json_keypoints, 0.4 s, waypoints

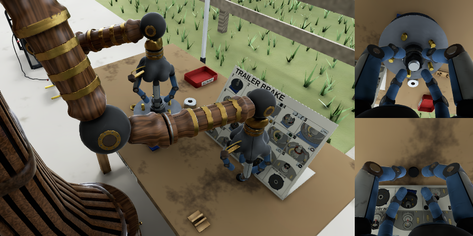R 545 -468 64, 0 0 -100, 71 70 0, 53, tips 0 -36 178, 36 0 179, 0 37 178, -37 0 179. L 441 -97 179, -1 0 -100, -86 51 1, 53, tips 0 36 179, 37 0 179, 0 -36 179, -37 0 179. Base. Camera 22 -794 797, 45 60 -66, 81 -59 0
{"right": {"points": [545.3, -468.8, 183.7, 519.0, -494.2, 63.6, 571.4, -442.7, 63.8], "thumb": [0.0, -36.4, 178.4], "index": [36.2, 0.0, 178.9], "middle": [0.4, 36.6, 178.3], "ring": [-36.8, 0.1, 178.9]}, "left": {"points": [442.0, -97.8, 299.0, 409.6, -78.6, 179.3, 472.5, -116.2, 178.7], "thumb": [0.0, 36.5, 179.3], "index": [37.2, -0.2, 179.0], "middle": [0.0, -36.5, 179.0], "ring": [-37.2, 0.1, 178.7]}, "base": [0.0, 0.0, 0.000]}

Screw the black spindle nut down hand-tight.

{"right": {"points": [545.3, -468.8, 183.7, 519.0, -494.2, 63.6, 571.4, -442.7, 63.7], "index": [36.3, 0.0, 178.9], "ring": [-36.2, 0.1, 178.9]}, "left": {"points": [441.9, -96.2, 299.0, 406.0, -105.4, 179.1, 477.2, -87.9, 178.9], "index": [37.5, -0.4, 178.6], "middle": [0.0, -37.3, 178.4], "ring": [-37.0, 0.0, 178.7]}, "base": [0.0, -0.1, 0.000]}
